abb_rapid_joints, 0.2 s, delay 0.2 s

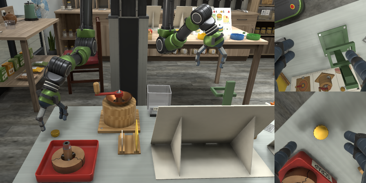R joints 10 7 90 -19 -62 -151, 562 -334 812, -1 0 -100, -81 58 0, 84, tips 0 -51 146, 12 49 147, -12 51 147. L joints 21 -7 139 -28 -101 -147, 364 381 1000, 0 -1 -100, 40 92 -1, 92, tips 0 55 146, 12 -54 147, -12 -54 147. Torso joints 656. Base. Camera 1419 -36 1356, -90 6 -43, 6 100 1
T_ROB_R: MoveAbsJ [9.5,7.4,89.7,-18.9,-61.5,-150.5], vmax, fine, tool0;
T_ROB_R: g_MoveTo 84.4;
T_ROB_R: Set_thumb [0.0,-51.4,145.8];
T_ROB_R: Set_index [11.5,49.4,146.6];
T_ROB_R: Set_middle [-11.5,50.6,146.8];
T_ROB_L: MoveAbsJ [20.9,-6.8,139.1,-27.5,-100.8,-147.3], vmax, fine, tool0;
T_ROB_L: g_MoveTo 91.6;
T_ROB_L: Set_thumb [0.0,55.0,145.7];
T_ROB_L: Set_index [11.5,-53.7,146.6];
T_ROB_L: Set_middle [-11.5,-53.8,146.7];
Set_torso [656.4];
Set_base [0.0,0.0,0.0];

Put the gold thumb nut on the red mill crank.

T_ROB_R: MoveAbsJ [9.5,7.3,84.2,-20.1,-56.2,-148.2], vmax, fine, tool0;
T_ROB_R: g_MoveTo 54.8;
T_ROB_R: Set_thumb [0.0,-37.3,145.7];
T_ROB_R: Set_index [11.5,36.2,146.6];
T_ROB_R: Set_middle [-11.5,37.4,146.9];
T_ROB_L: g_MoveTo 91.9;
T_ROB_L: Set_thumb [0.0,54.5,145.7];
T_ROB_L: Set_index [11.5,-53.6,146.6];
T_ROB_L: Set_middle [-11.5,-54.1,146.7];
